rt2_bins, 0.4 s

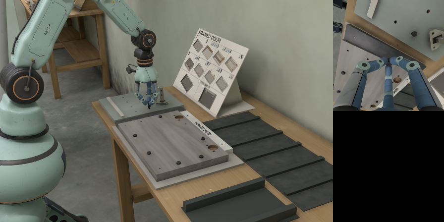R 420 62 75, -1 0 -100, 100 -2 -1, 9, tips 0 -11 146, 11 6 147, -12 7 146. Base. Camera -71 -1340 699, 34 84 -41, 92 -40 -5

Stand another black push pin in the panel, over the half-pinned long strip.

0 145 89 128 128 128 153 255 128 128 128 128 128 128 128 128 128 128 128 128
